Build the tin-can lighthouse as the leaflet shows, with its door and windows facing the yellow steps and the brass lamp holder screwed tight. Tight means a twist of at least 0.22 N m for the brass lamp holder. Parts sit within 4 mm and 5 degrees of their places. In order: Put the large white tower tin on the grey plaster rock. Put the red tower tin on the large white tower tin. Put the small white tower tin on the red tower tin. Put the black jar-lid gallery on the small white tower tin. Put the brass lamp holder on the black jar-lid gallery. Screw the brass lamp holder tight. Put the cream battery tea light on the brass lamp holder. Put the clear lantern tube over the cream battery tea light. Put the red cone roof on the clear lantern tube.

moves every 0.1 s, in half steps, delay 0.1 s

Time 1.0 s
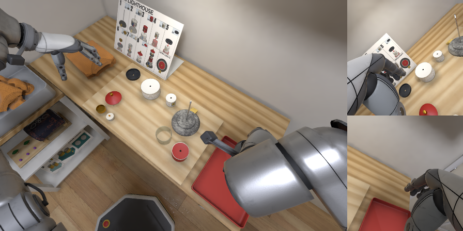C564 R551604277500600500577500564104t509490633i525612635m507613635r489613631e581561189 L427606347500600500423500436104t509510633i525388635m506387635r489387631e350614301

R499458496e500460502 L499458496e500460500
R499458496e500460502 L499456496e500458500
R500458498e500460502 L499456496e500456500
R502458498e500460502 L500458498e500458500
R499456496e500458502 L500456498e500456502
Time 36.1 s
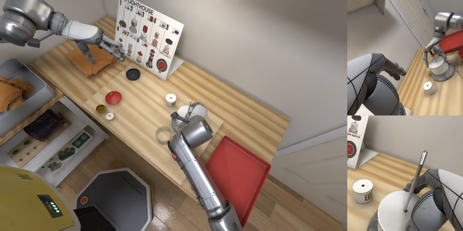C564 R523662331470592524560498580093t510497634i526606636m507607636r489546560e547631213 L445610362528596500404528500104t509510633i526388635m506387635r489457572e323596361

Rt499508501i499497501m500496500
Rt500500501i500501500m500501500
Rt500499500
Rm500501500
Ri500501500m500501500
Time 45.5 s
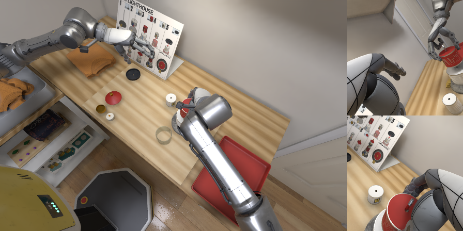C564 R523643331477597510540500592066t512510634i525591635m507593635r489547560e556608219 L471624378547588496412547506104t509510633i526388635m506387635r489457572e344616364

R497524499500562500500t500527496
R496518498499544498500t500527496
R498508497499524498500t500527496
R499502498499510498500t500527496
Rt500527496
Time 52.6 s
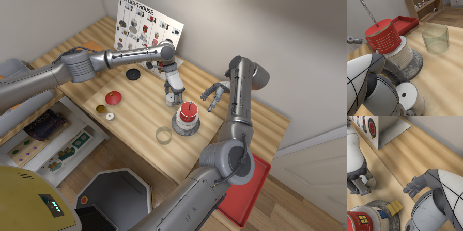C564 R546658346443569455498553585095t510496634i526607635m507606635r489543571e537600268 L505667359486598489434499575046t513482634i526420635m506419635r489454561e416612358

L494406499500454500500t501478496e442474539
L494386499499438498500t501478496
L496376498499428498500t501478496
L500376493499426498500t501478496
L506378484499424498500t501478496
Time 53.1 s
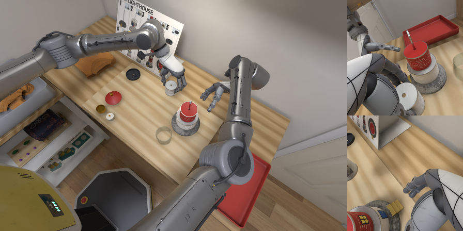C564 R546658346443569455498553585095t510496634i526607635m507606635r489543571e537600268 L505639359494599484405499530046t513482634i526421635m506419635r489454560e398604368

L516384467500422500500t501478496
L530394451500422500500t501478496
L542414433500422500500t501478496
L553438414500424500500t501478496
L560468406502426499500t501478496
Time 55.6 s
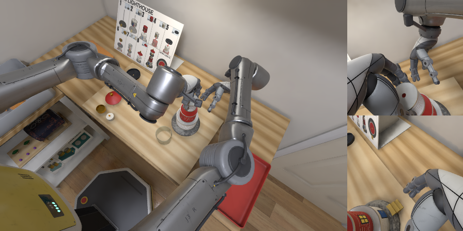C564 R546658346443569455498553585095t510496634i526607635m507606635r489543571e537600268 L524630331515599492454500411046t513482634i526421635m506419635r489454560e428603353

L496506498t501478496
L497508499t501478496
L497506499t501478496
L497506499t501478496
L497506499t501478496
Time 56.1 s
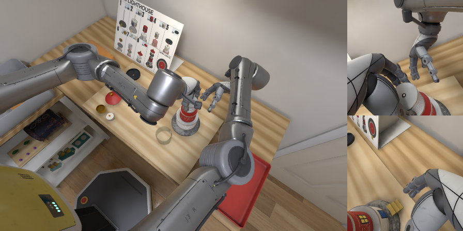C564 R546658346443569455498553585095t510496634i526607635m507606635r489543571e537600268 L524633331514599492455500411046t513482634i526421635m506419635r489454560e428604353

L496506498t500478496
Lt500478496
Lt500478496
Lt500478496
Lt500478496
L497500499t500478496
L498506501t500478496
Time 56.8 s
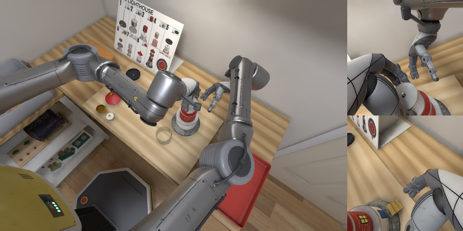C564 R546658346443569455498553585095t510496634i526607635m507606635r489543571e537600268 L524634331515599492455500411046t513482634i526421635m506419635r489454560e428605353

L500512500t500483497i499508499m500509498
Lt500494500i500503500m500503500
Lt500501500i500499500m500499500
hold
Li500499500
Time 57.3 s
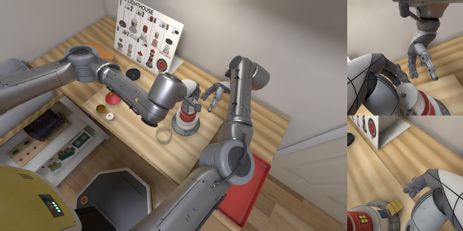C564 R546658346443569455498553585095t510496634i526607635m507606635r489543571e537600268 L524635331515599492455500411050t513484634i526419635m506417635r489454560e428606352

Lt500500499i500499500m500499500
Lt500502500i500497500m500497500
Lt499506500i500492500m500492500r500501503
Lt499507500i500491500m500492500r500502506
Lt499504500r500503507
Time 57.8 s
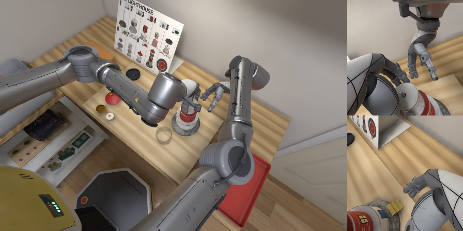C564 R546658346443569455498553585095t510496634i526607635m507606635r489543571e537600268 L524635331515599492455500411064t512490634i526410635m506409635r489456565e428606352

Lt500501500r500501506
Lt501493500i499505500m500505500r500501506
L498500497t502489500i499509500m500509500r500500504
L498502497501498497500t502488500i500512500m500511500
Lt502489501i500510500m500511500
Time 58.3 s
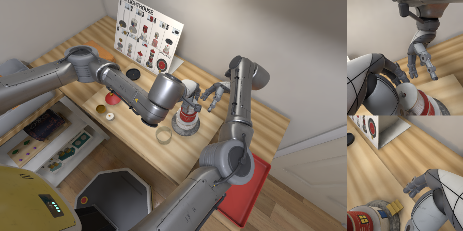C564 R546658346443569455498553585095t510496634i526607635m507606635r489543571e537600268 L524636331515599492455500410049t513482634i525418635m506416636r489457572e428607352

Lt500497500i500501500m500502499r500500499
Lt501488498i499502499m500504498r500500497
Lt501479496i499506499m500508497
Lt501480496i499508499r500500497
L497498499t501479496i499511498m500513497r500500497
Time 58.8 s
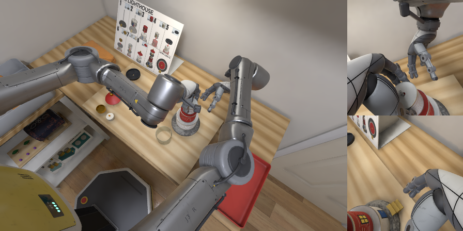C564 R546658346443569455498553585095t510496634i526607635m507606635r489543571e537600268 L524636330516598492456500410047t514480634i526418635m506416635r489457568e428607352

Lt501479496r500500497
Lt501479496i499511498r500500497
L496498498500496500500t501478495r500499497
L496498498500490500500t501478495r500499497e508494497
L496498498500488500500t501489498i499505499m500506499r500500499
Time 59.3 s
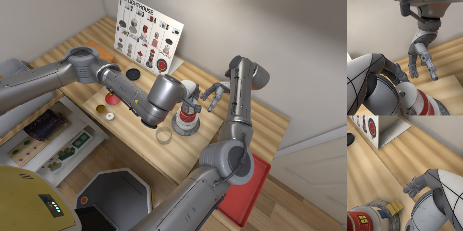C564 R546658346443569455498553585095t510496634i526607635m507606635r489543571e537600268 L524636330516598493459500409046t514480634i526419635m507417635r489456563e429606352

L496496501t500501500i499500500m500501500r500501502
L497494499i500499500m500499500
L497496499
Lt500499500i500499500m500499500
Lt500501500i500499500m500499500
Lt499505500i500494500m500495500
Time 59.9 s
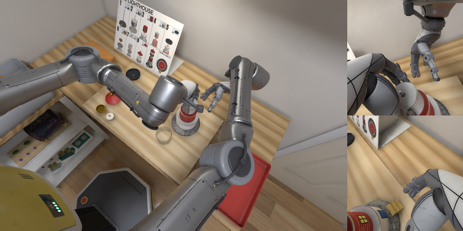C564 R546658346443569455498553585095t510496634i526607635m507606635r489543571e537600268 L524636330516598493462500408050t513483634i526417635m507415635r489457565e429606351

Lt499509500i500491500m500492500r500500503
Lt499506500m500494500r500500504
Lr500500504
R497496495501500497500 L496494501r500500503
R503484483506498491500 L493472500
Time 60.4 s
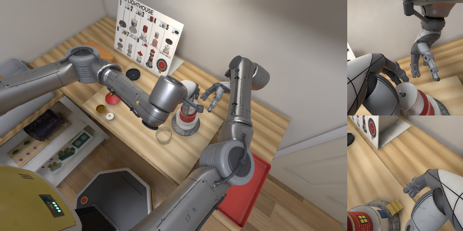C564 R546658346443569455498553585095t510496634i526607635m507606635r489543571e538601268 L524635330516599493462500408066t512490634i526408635m507408635r489457570e429606351

R513470465513496487500 L489446502t500501500i500499500m500499500
R525450440523492477500 L479436512500506500500t499504500i500495500m500496500
R532434423533486470500 L466440525501514502500t499507500i500492500m500492500
R536422410542482469500e566480347 L443460551502528503500t498510500i500490500m500490500
R539418404546478469500e551476340 L422482577502542503500t498511500i500491500m500489500
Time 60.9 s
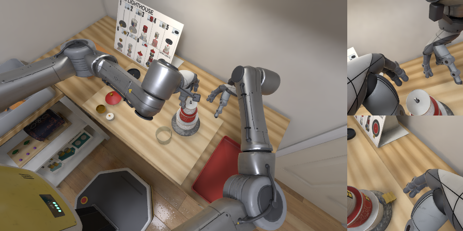C564 R553647333463587468500535594095t510496634i526607635m507606635r489543571e555599235 L519623334515599493455501411077t511495634i526402635m507402635r489457571e422600359

R542418402550476471500 L407496594501552504500t498510500i500492501m500491500
R544420400554472476500 L401500601501556504500m500494500e347494560
R545424402555470482500 L401500601502556503500i500497500e350484546
R545430407553470486500 L401502601504556502500
R537446427542474491500 L403510599504558502500
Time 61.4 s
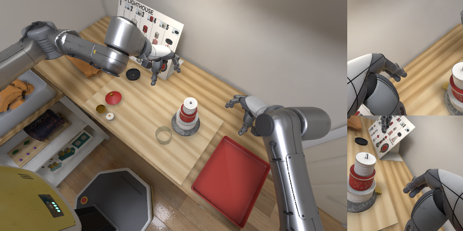C564 R566627309489599509479489597095t510496634i526607635m507606635r489543571e559594192 L494622360507599491418500443099t509507634i526391636m507391636r489457571e382597373

R526464453528482495500 L403520599504558502500
R514482478514490500500 L405538598504558502500
L409554593504558502500
R499498498 L416570586503558501500
R497498499500500500500 L423580579504558499500
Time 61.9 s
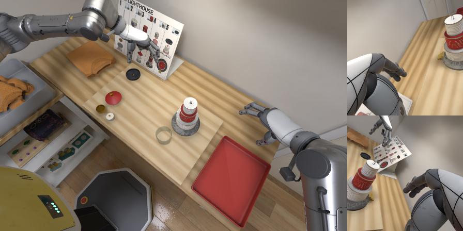C564 R571621301491596526467472590095t510496634i526607635m507606635r489543571e557594185 L470631385500600494400500494100t509507634i526391636m507391636r489457571e357595373

L427592571506558498500
R498498497 L431596566506558498500
L442602556504556499500
L456600542506552498500
L472584526506542498500
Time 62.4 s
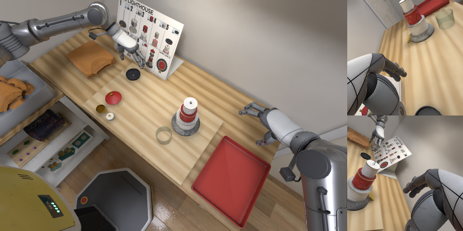C564 R571621301491596526467472590095t510496634i526607635m507606635r489543571e557594184 L451660404501600498413501549100t509507634i526391636m507391636r489457571e359605371

L485558510506528501500
L496530501504514502500
hold
hold
L499498498500500500500
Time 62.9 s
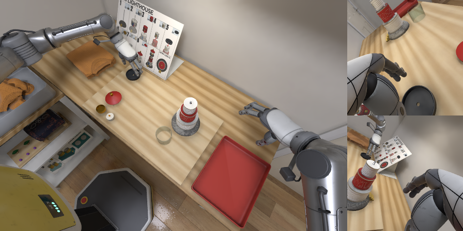C564 R571620300491596526467472590095t510496634i526607635m507606635r489543571e557594184 L450669406500600500420500560100t509507634i526391636m507391636r489457571e363609371

hold
hold
hold
L498496497
R499498498
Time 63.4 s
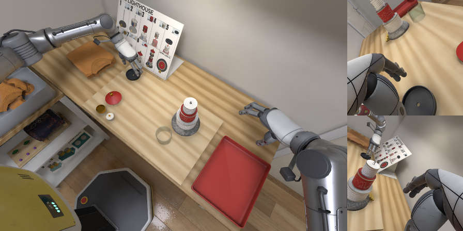C564 R571621301491596526467472590095t510496634i526607635m507606635r489543571e557594184 L450668406500600500420500560100t509507634i526391636m507391636r489457571e363609371

L499498498
hold
L499498498
hold
L499508498
L499534498
L499550498t500498500i500502500m500502500
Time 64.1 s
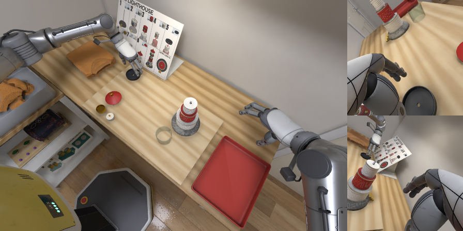C564 R571621300491596526467472590095t510496634i526607635m507606635r489543571e557594184 L450670406500600500420500560100t509507634i526391636m507391636r489457571e364610370

L497546499t501495500i500505500m500506500
L499530498t501492500i500508500m500509500
Lt502491500i500510500m500510500
Lt502490500i500510500m500510500
L496498498t502490500i500510500m500510500
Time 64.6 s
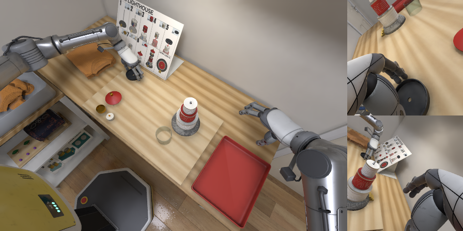C564 R571621301491596526467472590095t510496634i526607635m507606635r489543571e557594184 L450679406500600500420500560080t511497634i526402636m507401636r489457571e366614369

Lt500499500i500498500m500501500
Lt500492500i499500500m500502499r500499499
Lt500484500i499504500m500505499r500500497
Lt501482500i499507500m500508499r500500497
Lt501482500i499510500m500511499r500500497
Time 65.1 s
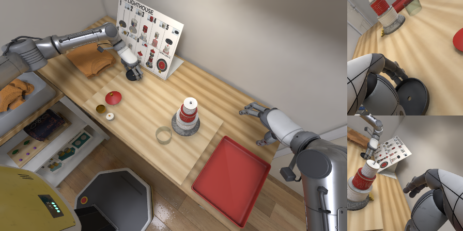C564 R571621301491596526467472590095t510496634i526607635m507606635r489543571e557594184 L450679406500600500420500560076t511495634i526403636m507403635r489456569e365614369

L499486498500502500500t500482500r500500497
L499460498t500482499m500511499r500500497e504476509
L504430492500502500500t500482499r500499497
L519398478500506500500t500481499i500509500r500499497
R499498498 L537386458500508500500t500482499r500499497
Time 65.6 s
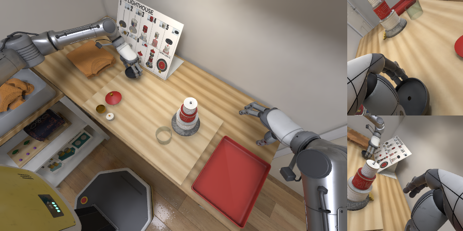C564 R571621301491596526467472590095t510496634i526607635m507606635r489543571e557594184 L451669405500600500421500561075t511495634i526403636m507403635r489456564e364607371

L558390439500510500500t500482499r500499497
L570406426498510501500t500481499e544464511
L581420416498508501500t500481500i499508500r500499499e556470508
L585430411500508500500t500481500r500499499e564474505
L588436409499508498500t500481500
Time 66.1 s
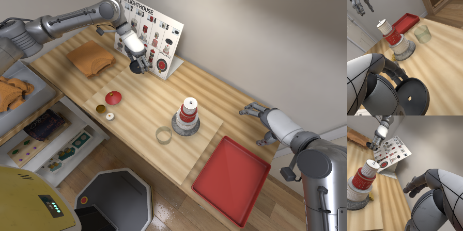C564 R571621301491596526467472590095t510496634i526607635m507606635r489543571e557594184 L469643386499600501426499568075t511495634i526404635m507404635r489454561e374598374

L589438406499508498500t500481499
L589438406499508498500t500481499
L587440407499508498500t500481499
L587442407499508498500t500481499
L589446406499508498500t500481499e598468477
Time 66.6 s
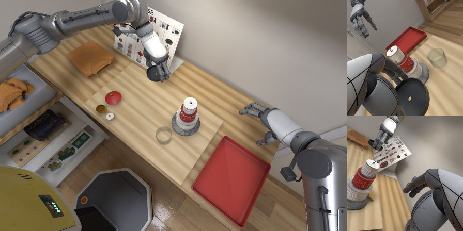C564 R571621301491596526467472590095t510496634i526607635m507606635r489543571e557594184 L493627361500600500432499573075t511495634i526404635m507404635r489454560e396592371

L592458404499508498500t500481499
L592474404499508498500t500481499
L590490405501508497500t500481500
L576506420501506497500t500481500
L546522447501504497500t500481499
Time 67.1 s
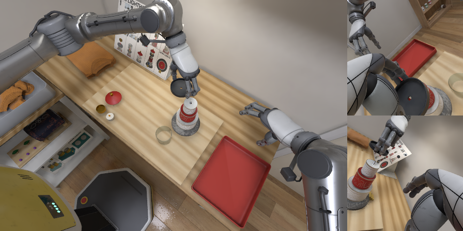C564 R571621301491596526467472590095t510496634i526607635m507606635r489543571e557594185 L519619336499600500438500578075t511495634i526404635m507404635r489454560e422587361

L519528475t500481499
L503518493t500481499
Lt500481499
Lt500481499
Lt500481499
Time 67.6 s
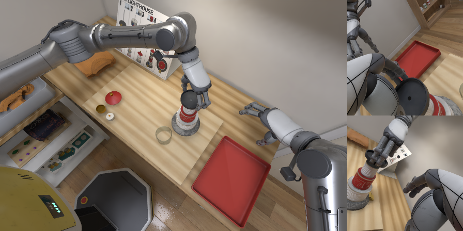C564 R571621301491596526467472590095t510496634i526607635m507606635r489543571e557594184 L523624331500600500439500579075t511495634i526404635m507404635r489454560e425590359

Lt500481499
L497502502t500481499
L497506502t500481500
L496508501t500481500
L496508498t500481499
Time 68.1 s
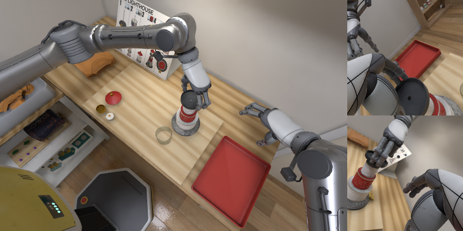C564 R571621301491596526467472590095t510496634i526607635m507606635r489543571e557594184 L524625331500600500439500579075t511495634i526404635m507404635r489454560e424591359

L497508499t500481499
L497508499t500481499
L497508499t500481499
L496506498t499481499e503500498
L494506499t499481499e506498498
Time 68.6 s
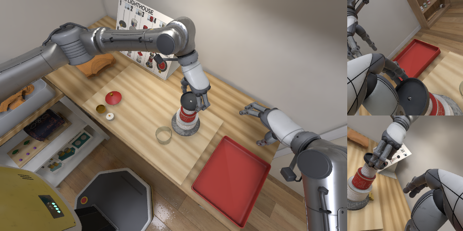C564 R571621301491596526467472590095t510496634i526607635m507606635r489543571e557594184 L524628331500600500439500579075t511495634i526404635m507404635r489454560e424592359

L496506501t499481499
L497508499500500500500t499481499
L497506499t499481499
Lt499481499
Lt499481499
